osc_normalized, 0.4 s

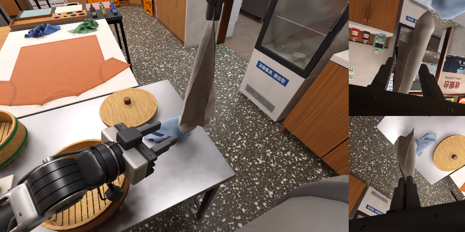R 385 -228 1227, 13 -7 -99, 47 88 0, 2. L 328 -102 1010, 34 -88 -32, 93 36 0, 46. Base. Head -24 48. Camera 112 -32 1321, 61 -27 -74, -41 -91 0

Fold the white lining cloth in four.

[0.000, 0.000, 0.000, 0.000, 0.000, 0.000, 0.99, 0.088, -0.123, -0.094, -0.183, -0.061, -0.080, 0.35, 0.000, 0.000, 0.000, 0.000, 0.000]
